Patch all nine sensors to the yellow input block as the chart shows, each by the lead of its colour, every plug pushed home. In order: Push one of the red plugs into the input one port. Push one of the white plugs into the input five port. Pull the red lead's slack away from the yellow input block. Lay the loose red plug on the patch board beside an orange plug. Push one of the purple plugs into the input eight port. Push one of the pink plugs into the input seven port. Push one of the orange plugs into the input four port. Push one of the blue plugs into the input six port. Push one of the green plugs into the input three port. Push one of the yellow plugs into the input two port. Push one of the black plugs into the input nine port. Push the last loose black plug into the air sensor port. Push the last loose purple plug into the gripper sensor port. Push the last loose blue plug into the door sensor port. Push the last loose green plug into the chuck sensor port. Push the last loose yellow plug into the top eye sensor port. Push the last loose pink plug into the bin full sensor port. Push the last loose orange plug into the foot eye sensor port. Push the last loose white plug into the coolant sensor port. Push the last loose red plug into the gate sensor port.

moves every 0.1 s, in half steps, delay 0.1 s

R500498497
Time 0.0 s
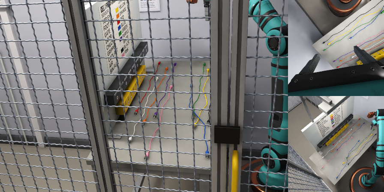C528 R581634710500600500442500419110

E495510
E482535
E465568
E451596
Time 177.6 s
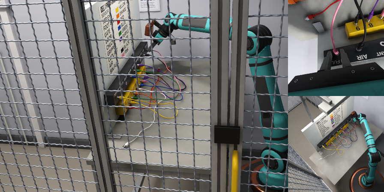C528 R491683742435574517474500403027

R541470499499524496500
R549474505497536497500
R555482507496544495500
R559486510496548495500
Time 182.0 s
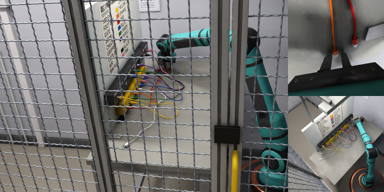C528 R519725762506589546404493526027

hold
hold
hold
R501490498
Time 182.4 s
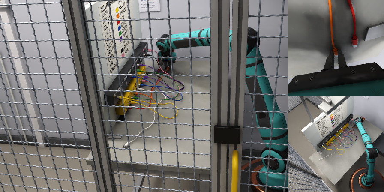C528 R519725762506589545404493526013

R501480498
R508464506502494499500
R515452519504486499500
R533438531506478498500
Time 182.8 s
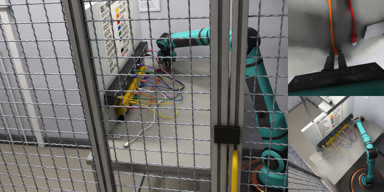C528 R520722762506589546403494525013

R552428537508470498500
R568422533508466498500
R579424522508462499500
R577432503508462499500
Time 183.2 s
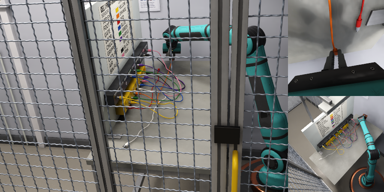C528 R528711768499587549401494509013

R575442484508462498500
R570450466506464498500
R567460449504466498500
R565468436504466498500
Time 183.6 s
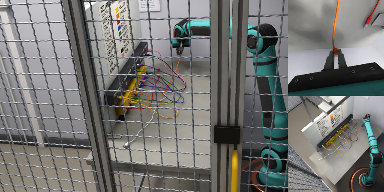C528 R540702766489585551401495487013

R560476424503466496500
R557482411503466496500
R550490399503468497500
R546496389502468499500
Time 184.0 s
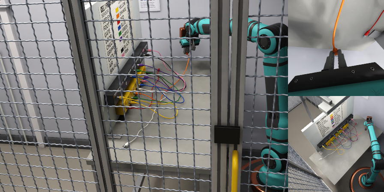C528 R550699752480584550406497467013

R540500381501468498500
R536504372501470498500
R530508367499470497500
R526512361499472497500
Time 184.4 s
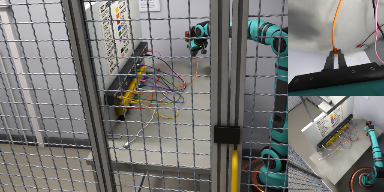C528 R556699735473584547412498453013

R520514358499472497500
R515516354499472497500
R510516352498472499500
R504516352498474499500
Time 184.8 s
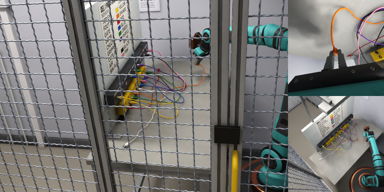C528 R559702710467585542421500438013

R497516352498476499500
R489516352498476499500
R484514354499476499500
R476512358497476497500
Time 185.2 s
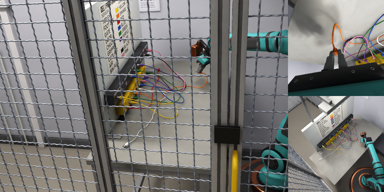C528 R558705686462585537430501428013

R470510362497478497500
R462506369496478498500
R453500374497480500500
R446496382497480500500
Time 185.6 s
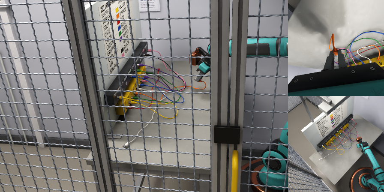C528 R552707665460586532439501420013

R440492388497480500500
R432490396496480498500
R427486402496482498500
R420482409497482499500
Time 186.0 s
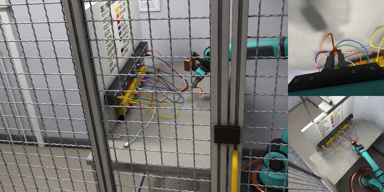C528 R542706648458587527448501414013

R415480413497484499500
R412476419497484499500
R407474425497486499500
R403472431497486499500
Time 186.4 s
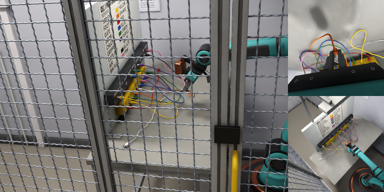C528 R528703635456587522456501410013

R402470437497486499500
R400470443497488499500
R402470447497488499500
R401468451499488498500
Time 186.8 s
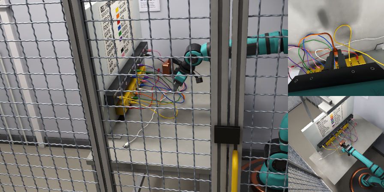C528 R512698625456588519462501407013

R400468456499488498500
R401468461500490500500
R404468465498492501500
R407468469498492501500
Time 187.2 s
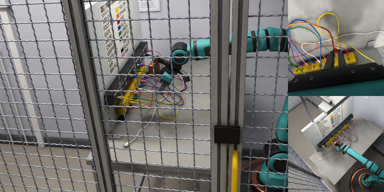C528 R498694619456588516467501406013

R411470473498492501500
R415470477500492500500
R418472480500494500500
R424472483500494500500
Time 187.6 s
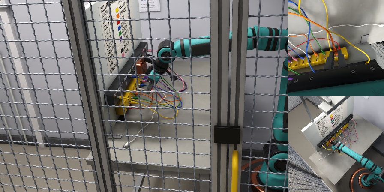C528 R482689615456589514472501404013

R428476488
R435478492498496501500
R440480494498496501500
R447482496
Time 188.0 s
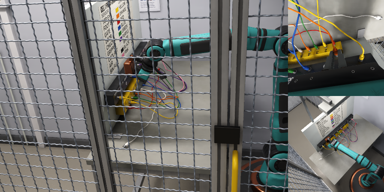C528 R472686613456589512474500404013

R456484497500498500500
R469490500500498500500
R484492500
hold
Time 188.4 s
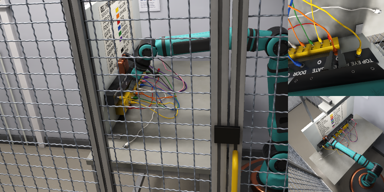C528 R464684612456589511475500403013

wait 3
R502498501
R503498503
R503498505
hold
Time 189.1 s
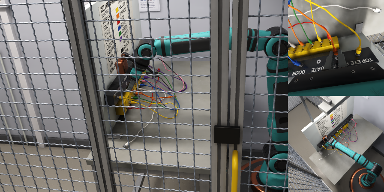C528 R464684613456589511475500403013

hold
hold
R504498499499498494500
R504498499497498488500
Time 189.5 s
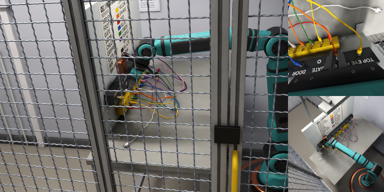C528 R464684613456589511475500403013

R498498500
R490498502
R486496503
R485496506
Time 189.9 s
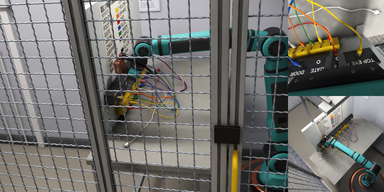C528 R463684613460591510476500403013

R483498506
R481500507500500502500
R483498504
R481500505
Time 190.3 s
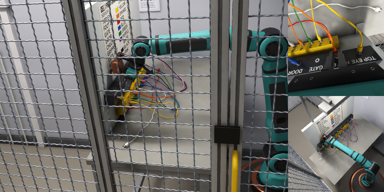C528 R460684614461591510476500403013

R484500504
hold
R500500500
R506498499500500500500
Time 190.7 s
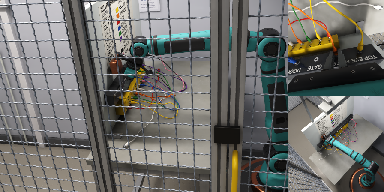C528 R459684614461592510476500403013

R508498498
hold
hold
hold
R506498500500500500514
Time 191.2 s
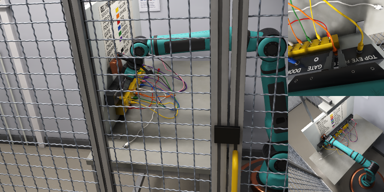C528 R459684614460591510476500403013

R504496501
R508484500
R513472495500498500500
R522464482500492500500
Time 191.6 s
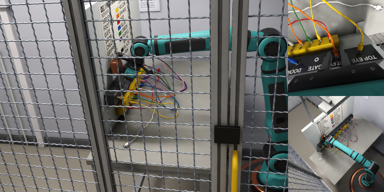C528 R460684614461591510476500403027

R529460468500482502500
R533464449500472502500
R536472435500464502500
R535486419500458502500
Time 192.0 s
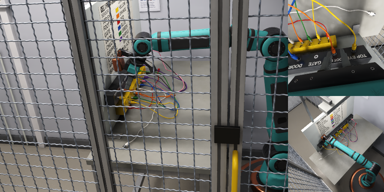C528 R463679610459591507484501401027

R532498408500452502500
R525516399498450502500
R517532396498448502500
R507550396498448502500
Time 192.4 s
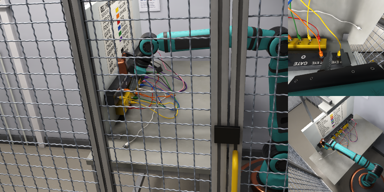C528 R468679594458591496512501401027

R495566400497448504500
R483582404497448503500
R476594409497448503500
R469600415497448501500
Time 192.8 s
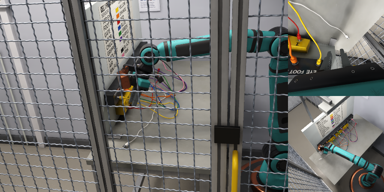C528 R467688580459590485536501407027

R465602421497450501500
R463600431497452501500
R465596438496454502500
R469586451498460503500
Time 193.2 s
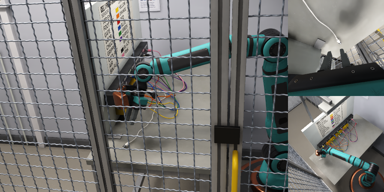C528 R461706565466590472563500423027

R475572462497468503500
R484544476499478501500
R493522487
hold
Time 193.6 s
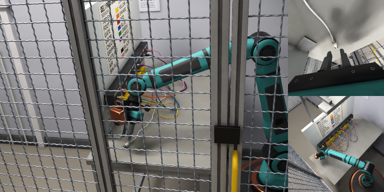C528 R457717559470589466576500435027

hold
hold
R501512502500496500500
R503526503500492500500
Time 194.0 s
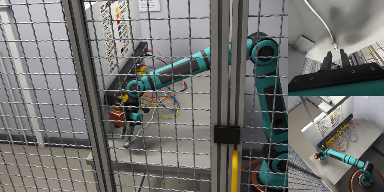C528 R457718559471589465577500436027

R503536503500492500500
R504536502500494500500
R503526500
R503516500500498500500
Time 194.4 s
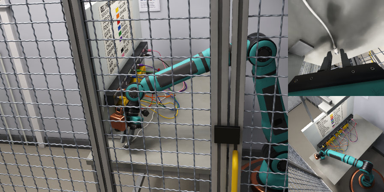C528 R457724559472589464579500439027

hold
hold
R503498500
R503498500500500500473
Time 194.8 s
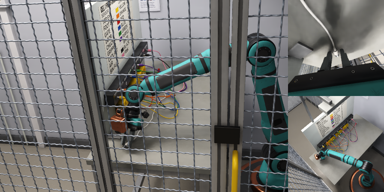C528 R457725559473589464580500439027

hold
hold
hold
R503490500
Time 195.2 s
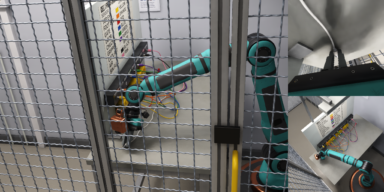C528 R457726559473589464580500439013

R503478500
R511462504
R527446512500502500500
R548436524498506501500
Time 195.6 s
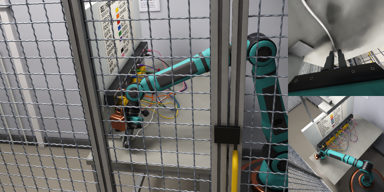C528 R458721560473589464579500439013

R570432535498508501500
R590436547500510500500
R605444554500512500500
R616454563500516500500
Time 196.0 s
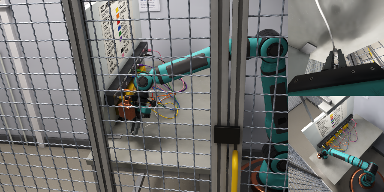C528 R468712565471589465577500436013

R622464567500518500500
R628474571500520500500
R628482575501522499500
R628488578501524499500
